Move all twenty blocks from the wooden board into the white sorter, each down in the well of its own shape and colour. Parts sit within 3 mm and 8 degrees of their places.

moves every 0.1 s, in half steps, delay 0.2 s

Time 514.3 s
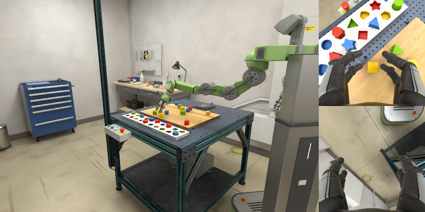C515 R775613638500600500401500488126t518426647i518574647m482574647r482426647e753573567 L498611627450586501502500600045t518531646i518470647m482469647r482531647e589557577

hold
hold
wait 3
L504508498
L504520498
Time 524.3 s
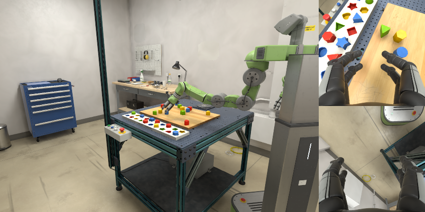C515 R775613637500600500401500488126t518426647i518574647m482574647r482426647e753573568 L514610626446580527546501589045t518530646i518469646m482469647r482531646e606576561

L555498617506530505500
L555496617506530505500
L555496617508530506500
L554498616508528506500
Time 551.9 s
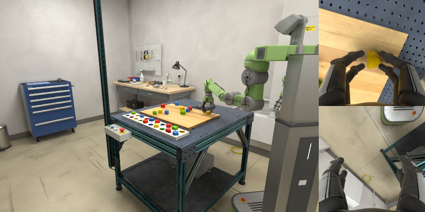C515 R776613637500600500401500488126t518426647i518574647m482574647r482426647e753574568 L608622641503600504583500444026t519520647i518478646m482478646r482521647e632575568

Lt500499500i500501500m500501500r500499500
Lt500495499i500506499m500506499r500494499
Lm500507498r500493498
Lt500496499i500506498
hold
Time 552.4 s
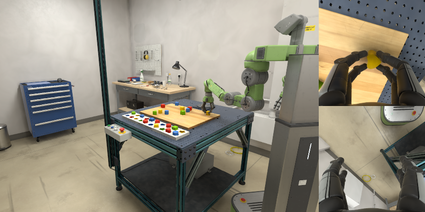C515 R776613637500600500401500488126t518426647i518574647m482574647r482426647e753574568 L608622642503600504583500444017t519516646i518483646m482483646r482517646e632575568

L501496498
L501488498
L498476499
L497462498
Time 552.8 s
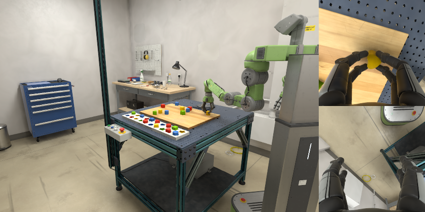C515 R775613637500600500401500488126t518426647i518574647m482574647r482426647e753574568 L608621642503600504583500444016t519516646i518484646m482484646r482516646e632575568

L491454498500496500500
L470456496500488500500
L444466497500478500500
L416482497500468500500
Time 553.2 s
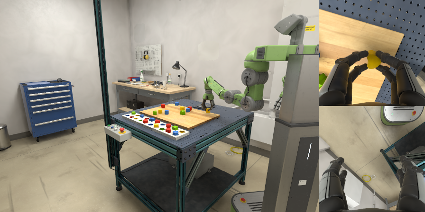C515 R776613637500600500401500488126t518426647i518574647m482574647r482426647e753574568 L607613642503600505584500446016t519516646i518484646m482484646r482516646e631570569

L392494498500460500500
L377498497500454500500
L371498495500450503500
L371498495500450503500
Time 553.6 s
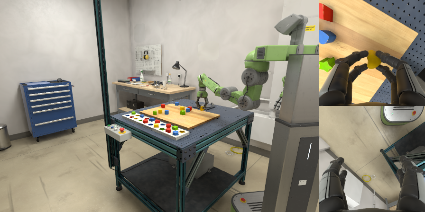C515 R776613637500600500401500488126t518426647i518574647m482574647r482426647e753574568 L591610642502600505593499464016t519516646i518484646m482484646r482516646e624566572

L370498497502450501500
L370498497503450502500
L373498496502450504500
L386502496502456504500
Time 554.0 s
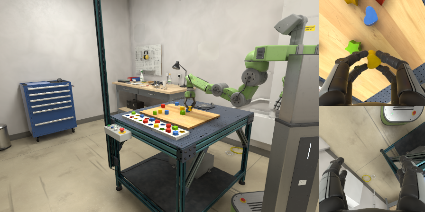C515 R775613637500600500401500488126t518426647i518574647m482574647r482426647e753574568 L563610641501600504600499500016t519516646i518484646m482484646r482516646e609559578

L403508497502462504500
L433516498502474504500
L460524499502484504500
L483530499502492504500
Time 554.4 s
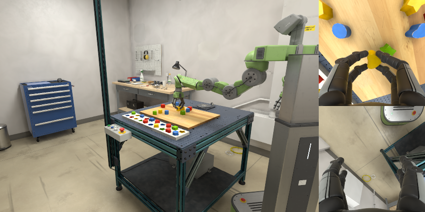C515 R775613637500600500401500488126t518426647i518574647m482574647r482426647e753574567 L539612641500600504595499532016t519516646i518484646m482484646r482516646e593550583

L496528499
L503522500
L503514500
L503512500
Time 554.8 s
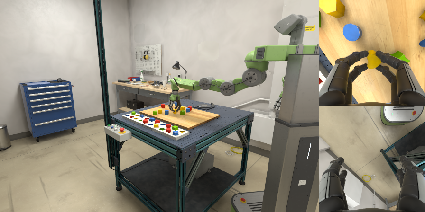C515 R775613637500600500401500488126t518426647i518574647m482574647r482426647e753574567 L533618641498600504592500539016t519516646i518484646m482484646r482516646e590550584

L501510498
L502506497
L502502497
hold
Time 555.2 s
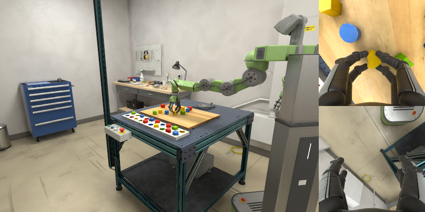C515 R775613637500600500401500488126t518426647i518574647m482574647r482426647e753574567 L533621641498600504592500539016t519516646i518484646m482484646r482516646e590551584

hold
hold
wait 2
L505498497
hold
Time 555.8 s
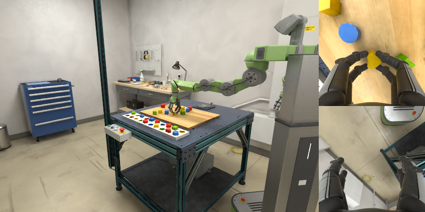C515 R775613637500600500401500488126t518426647i518574647m482574647r482426647e753574568 L533621641498600505592500539016t519516646i518484646m482484646r482516646e590552584

hold
hold
Lt500498499i500502499m500502499r500498499
Lt500499500i500501500m500501500r500499500
Lt500501500i500499500m500499500r500501500
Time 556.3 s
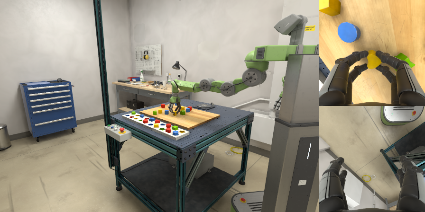C515 R775613637500600500401500488126t518426647i518574647m482574647r482426647e753574568 L533621641498600505592500539016t519516646i518484646m482484646r482516646e590552584

Lt500502500i500498500m500498500r500502500
Lt500503500i500498500m500497500r500503500
Lt500503500i500497500m500497500r500503500
Lt500509500i500492500m500491500r500509500
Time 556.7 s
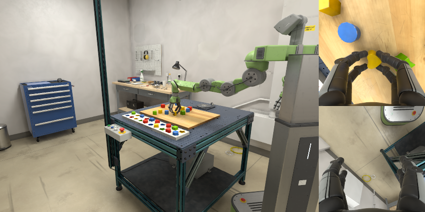C515 R775613637500600500401500488126t518426647i518574647m482574647r482426647e753574568 L533621641498600505592500539019t519517646i518482646m482483646r482518646e590552584

Lt499511500i500490500m500490500r500510500
Li500491500
hold
Lm500498500
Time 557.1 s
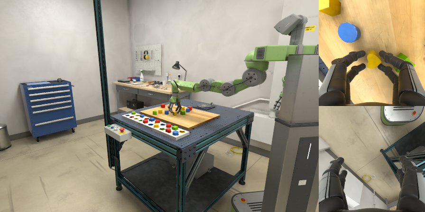C515 R775613637500600500401500488126t518426647i518574647m482574647r482426647e753574568 L533621641498600505592500539034t519526646i518476646m482475646r482525646e590552584

hold
L502490497
L502482497
L504470498
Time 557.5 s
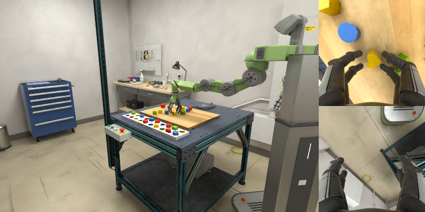C515 R775613637500600500401500488126t518426647i518574647m482574647r482426647e753574568 L533621641498600505592500539044t518530646i518470646m482471646r482529646e590552584

L506460499500502500500
L510460503506508502500
L519470505512518504500
L534484509519532505500
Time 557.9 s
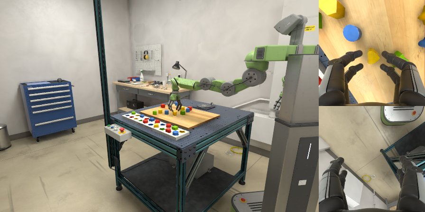C515 R775613637500600500401500488126t518426647i518574647m482574647r482426647e753574568 L534614642497600506593501537044t518530646i518470646m482471646r482529646e591549583

L545490518526544505500
L552496521533550503500
L558496523536556500500
L555496521535554497500
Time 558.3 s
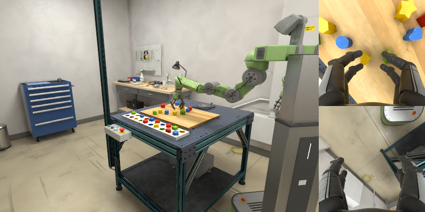C515 R775613637500600500401500488126t518426647i518574647m482574647r482426647e753574568 L542611646498597525600500509044t518530646i518470646m482471646r482529646e598560576

L549496518532548495500
L538498513525538494500
L527502508517526495500
L516504502508514496500
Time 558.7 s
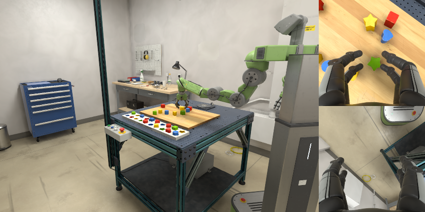C515 R775613637500600500401500488126t518426647i518574647m482574647r482426647e753574568 L553610650512589545597500474044t518530646i518470646m482471646r482529646e602567570

hold
hold
L501498498
hold
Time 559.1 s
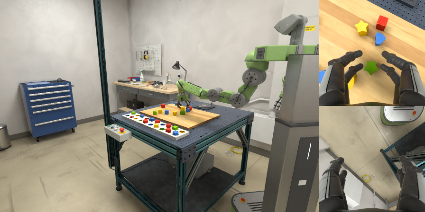C515 R775613637500600500401500488126t518426647i518574647m482574647r482426647e753574568 L555611651516587547595500468044t518530646i518470646m482471646r482529646e601568570

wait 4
L501512498
L503524500502500501500
L503528500
L501526498
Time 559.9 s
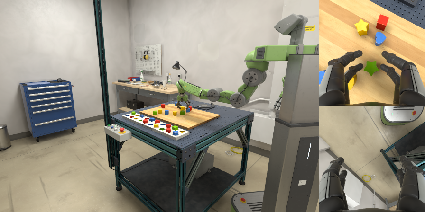C515 R775613637500600500401500488126t518426647i518574647m482574647r482426647e753574568 L555614651516587547595500468044t518530646i518470646m482471646r482529646e601569570

L501518498
L501512498t500498500i500502500m500502500r500498500
Lt500492500i500508500m500507500r500492500
L502502497t500488500i500511500m500511500r500489500
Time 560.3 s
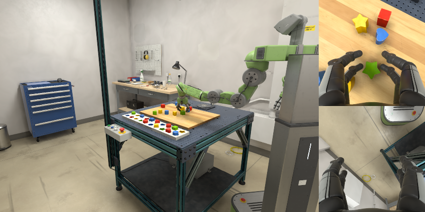C515 R775613637500600500401500488126t518426647i518574647m482574647r482426647e753574568 L555619651516587547595500468043t518530646i518470646m482471646r482529646e602571570

Lt500488500i500511500m500511500r500489500
Lt500489500i500511500m500511500r500489500
L501498498t500500499i500501499m500502499r500497499
Lt500500498i500504497m500508496r500492496
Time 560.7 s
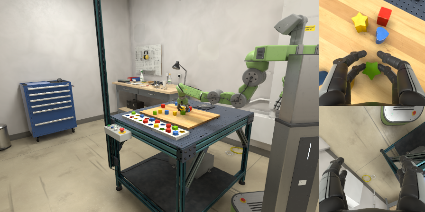C515 R775613637500600500401500488126t518426647i518574647m482574647r482426647e753574568 L555619651516587548595500468017t518515646i518483646m482479647r482521647e602572569

Lt500497497i500508496m500514494r500486494
Lt500493497i500510496m500516494r500484494
Lt500495498m500515495
Li500503499
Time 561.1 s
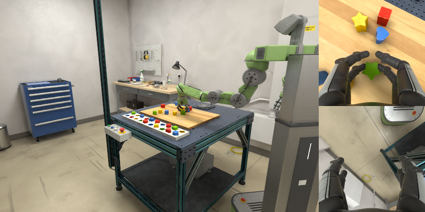C515 R775613637500600500401500488126t518426647i518574647m482574647r482426647e753574568 L555619651516587547595500468009t518513644i518489643m482479646r482520646e602572570

hold
hold
L501486498
L500474497500498500500
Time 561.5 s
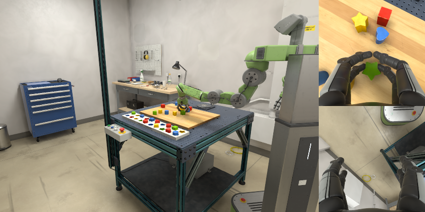C515 R775613637500600500401500488126t518426647i518574647m482574647r482426647e753574568 L555619651516587548595500468001t518510643i518493641m482479646r482520646e602572570

L496460486500494500500
L487454472500486500500
L471456446500472500500
L456466420500458500500
